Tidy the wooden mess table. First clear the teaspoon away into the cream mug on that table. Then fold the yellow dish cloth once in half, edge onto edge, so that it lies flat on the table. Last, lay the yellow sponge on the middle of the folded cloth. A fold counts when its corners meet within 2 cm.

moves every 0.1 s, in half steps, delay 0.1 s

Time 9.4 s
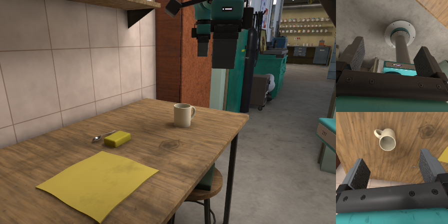C518 R534520479501600500482500402094 L525517361500600500517500599094

hold
R490506499499508501500
R476516497493518504496
R460528493488530508500
R443536491483544509494
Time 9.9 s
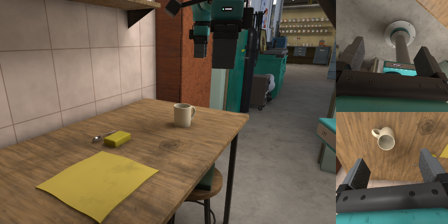C518 R531522479498600497473496404090 L525516361500600500517500599094

R432544488482552511500
R427546490481554512497
R426546488479554513500
R426546488478556512497
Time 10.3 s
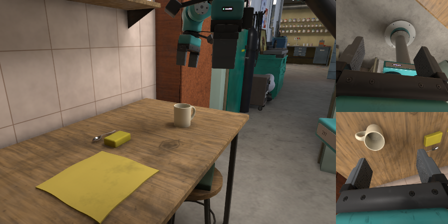C518 R516531476487598486440481423084 L525516361500600500517500599094

R426546488476556511500
R427546490476556511497
R425546490475556509500
R426544491473554508497
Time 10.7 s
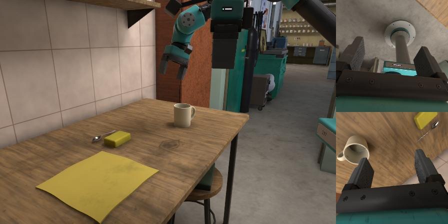C518 R498543474471593477414464464078 L525516361500600500517500599094

R426546491472552509500
R427544490471552508500
R427544490469552507500
R427544490468552508495
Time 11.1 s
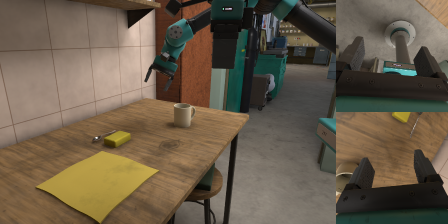C518 R484551472458587473410457502075 L525516361500600500517500599094

R426544491468552508500
R426544491466550507497
R428544493463548507500
R428544493462548506497
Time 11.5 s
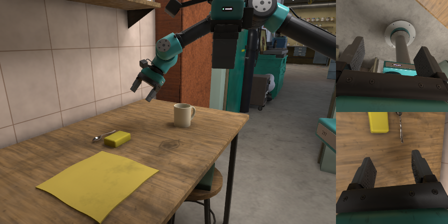C518 R466562470442576471423460550067 L525516361500600500517500599094

R429544491462548506500
R427544490461548507500
R428544493461546507500
R429544491461546507495
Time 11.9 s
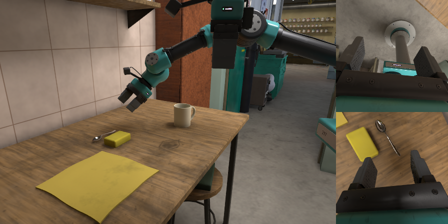C518 R453571469431567473445475580064 L525517361500600500517500599094

R432548491461544507500
R439558492463538507500
R456560497473528505500
R480554498489514503500
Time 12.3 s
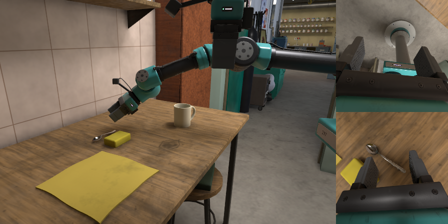C518 R438584467420557479474499597059 L525517361500600500517500599094

R493536499
R497516500
R499502501
hold
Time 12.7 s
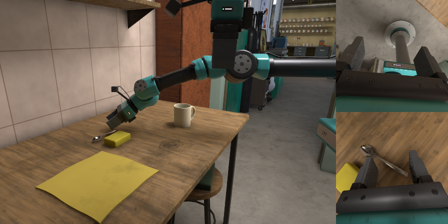C518 R437588467420556480476500597059 L525516361500600500517500599094

hold
R500502500
R499506501500502500500
R499510501
R497512500500502500497
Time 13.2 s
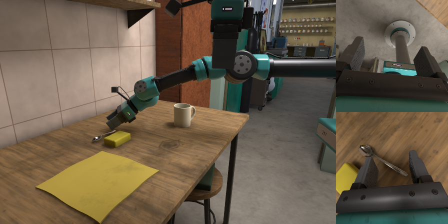C518 R437589467419556481477500597059 L525516361500600500517500599094

R497512500
R497510500500502500500
R497510503
R499512501500502500500
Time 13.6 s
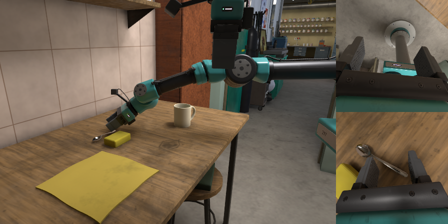C518 R437591467419556482478500598056 L525516361500600500517500599094

R499510501
R497510500500502500500
R497510500
R499508501501502501500
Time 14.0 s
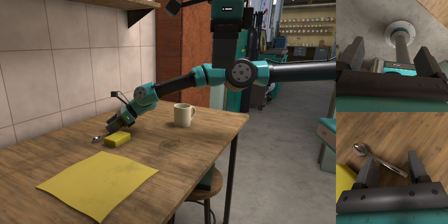C518 R436594468419556483479500598056 L525517361500600500517500599094

R500510500
R500510500
R500510500
R500510500
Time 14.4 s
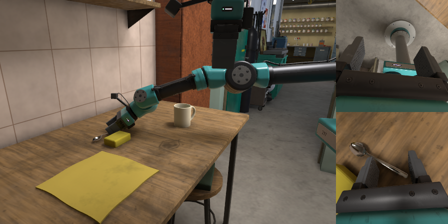C518 R436596468419556484480500598056 L525516361500600500517500599094

R500510500
R500500500
hold
hold
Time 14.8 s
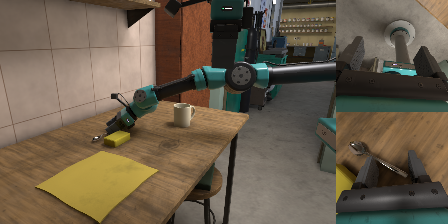C518 R436596468419556483480500598056 L525516361500600500517500599094

hold
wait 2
R500500500500500500497
hold
R499500501500500500497
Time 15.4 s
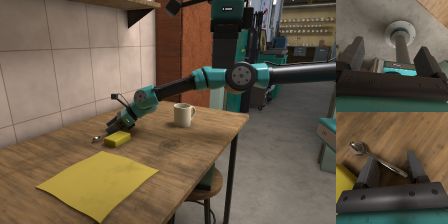C518 R436596468419556484480500598053 L525516361500600500517500599094

hold
R500500500500500500497
hold
R500500500500500500497
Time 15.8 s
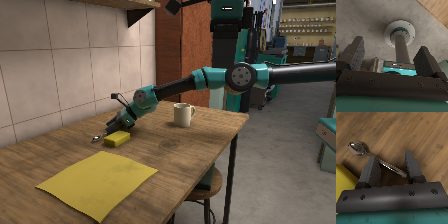C518 R436596468419556484480500598047 L525516361500600500517500599094

hold
R500500500500500500497
hold
R500500500500500500497
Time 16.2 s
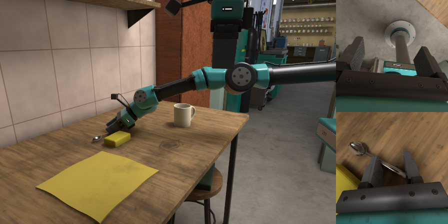C518 R436596468419556484480500598041 L525516361500600500517500599094

hold
R500500500500500500497
hold
R500500500500500500497
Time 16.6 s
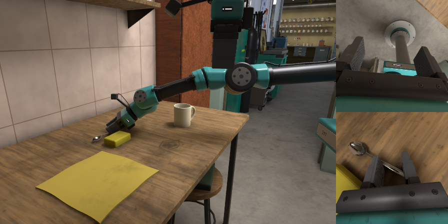C518 R436596468419556484480500598035 L525516361500600500517500599094

hold
R500500500500500500497
hold
R500500500500500500497
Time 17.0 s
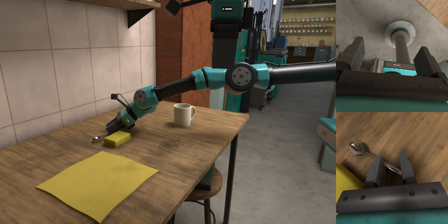C518 R436596468419556484480500598029 L525516361500600500517500599094

hold
R500500500500500500497
hold
R500500500500500500497
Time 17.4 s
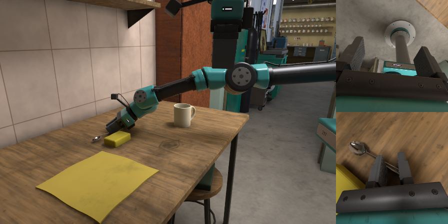C518 R436596468419556484480500598023 L525516361500600500517500599094

hold
R500500500500500500497
hold
R500500500500500500497
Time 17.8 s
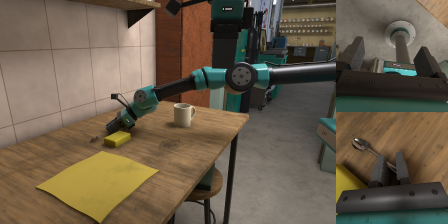C518 R436596468419556484480500598017 L525516361500600500517500599094

hold
R500502500500500500497
hold
R500500500500500500497
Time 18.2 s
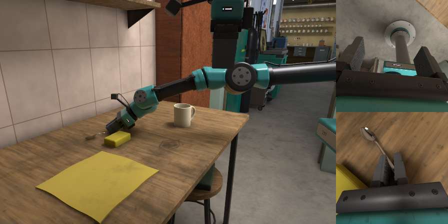C518 R436596468419556484480500598012 L525516361500600500517500599094

R500500500
R500500500500500500497
hold
hold
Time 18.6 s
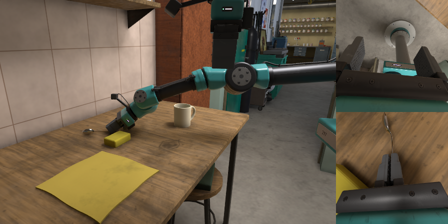C518 R436596468419556484480500598002 L525516361500600500517500599094

hold
R500498500
R500492500
R500482500
R500470500
R500468500
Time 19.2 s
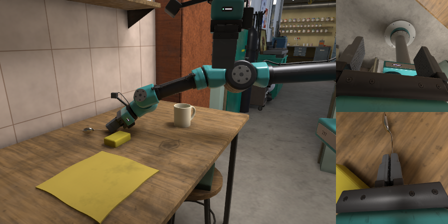C518 R436594468419556484480500598002 L525517361500600500517500599094

R500480500
hold
hold
R500498500
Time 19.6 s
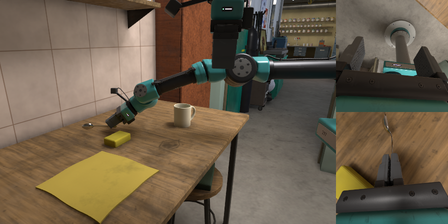C518 R436590468419556484480500598002 L525516361500600500517500599094

hold
hold
R510484504503496494497
R524466506504494487500
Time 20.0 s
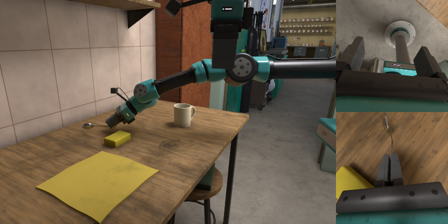C518 R437590468419556483480500598002 L525517361500600500517500599094

R540446510505490483500
R554438512508486477504
R564428519510482471500
R571430517512482467500
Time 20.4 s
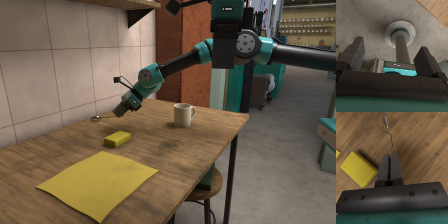C518 R448576471432570480469498595002 L525517361500600500517500599094

R579436521514482464500
R583442523517482461500
R587446527518482460500
R590448527520482458500
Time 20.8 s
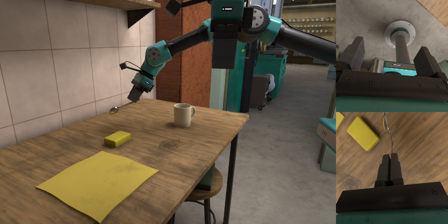C518 R463564475453586481458497591002 L525517361500600500517500599094

R592452528520484458500
R592452528521486457500
R594450531524488457500
R596452529525488458500
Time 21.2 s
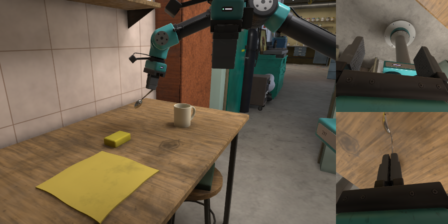C518 R483553481483598491447498585002 L525517361500600500517500599094

R597456531528488458500
R597464533531488458500
R599478535534490458500
R593492532534492461500
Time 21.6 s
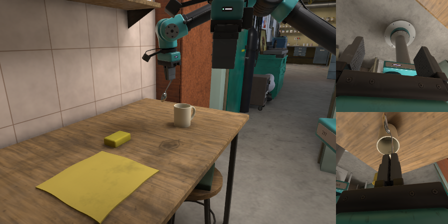C518 R504544488512599512439498579002 L525516361500600500517500599094

R576502524527494468500
R554506518519496477500
R527506509511498488500
R509502503504500496500
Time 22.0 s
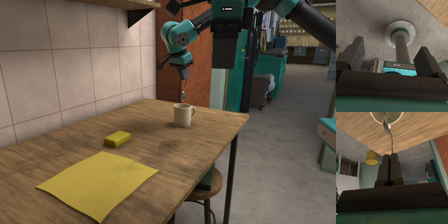C518 R519545493531590530435498576002 L525516361500600500517500599094

hold
hold
R497524500500500500490
R493548499
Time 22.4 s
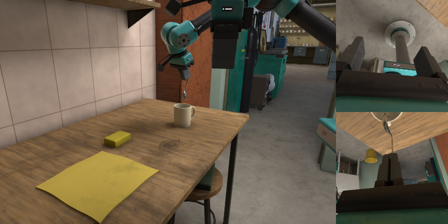C518 R519545493532590530435497576002 L525516361500600500517500599094

R489570498
R487578496
R489578498
R491566497501500501500
